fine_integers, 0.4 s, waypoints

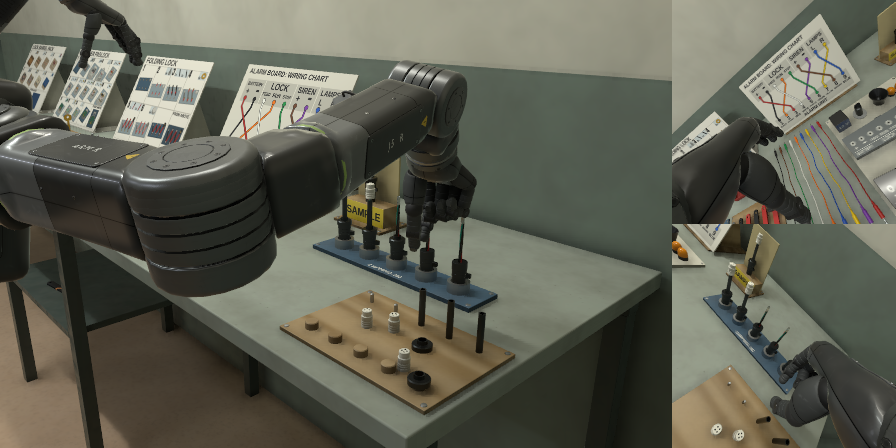R 486 -440 920, -4 9 -99, 94 33 -1, 10, tips 15 29 124, 15 64 125, 6 44 74, -10 40 66, -21 38 59. L 439 361 1104, 0 0 -100, -100 0 0, 96, tips 15 12 123, 21 -106 124, 4 -106 125, -13 -107 122, -28 -104 102. Base. Camera -113 -926 1197, 64 70 -32, 74 -68 0
48620,-43966,91955,-17666,-24892,-824,992,1513,2879,12422,1549,6391,12498,629,4351,7447,-982,3994,6622,-2136,3849,5933,43862,36078,110424,22210,-22205,-35,9600,1504,1197,12309,2111,-10566,12423,399,-10620,12530,-1255,-10690,12154,-2814,-10437,10222,0,0,0

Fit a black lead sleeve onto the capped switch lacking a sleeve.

46372,-46662,87230,-18306,-24647,-824,1015,1534,2832,12380,1534,6433,12500,619,4349,7460,-984,3996,6636,-2136,3949,5933,43783,36054,110464,22208,-22203,-31,9600,1504,1197,12309,2111,-10565,12424,399,-10619,12530,-1256,-10690,12154,-2815,-10437,10222,3,7,3
